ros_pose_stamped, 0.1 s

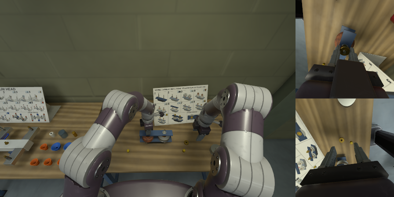R 403 -303 169, 1 0 -100, -100 0 -1, 56. L 453 -6 134, 1 0 -100, 99 15 1, 30. Base. Camera 25 -3 836, 72 -1 -70, -1 -100 0
right_pose: {position: {x: 0.4031, y: -0.3028, z: 0.1691}, orientation: {x: -0.708, y: 0.706, z: -0.003, w: 0.003}}
right_gripper: {position: 0.0560}
left_pose: {position: {x: 0.4528, y: -0.0065, z: 0.1336}, orientation: {x: 0.654, y: 0.757, z: 0.001, w: 0.003}}
left_gripper: {position: 0.0299}
base: {forward: 0.0000, left: 0.0000, turn_left: 0.000}

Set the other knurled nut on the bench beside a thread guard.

right_pose: {position: {x: 0.4027, y: -0.3026, z: 0.1694}, orientation: {x: -0.708, y: 0.706, z: -0.003, w: 0.003}}
left_pose: {position: {x: 0.4527, y: -0.0063, z: 0.1337}, orientation: {x: 0.635, y: 0.773, z: -0.001, w: 0.005}}
left_gripper: {position: 0.0003}
base: {forward: 0.0001, left: 0.0001, turn_left: 0.000}
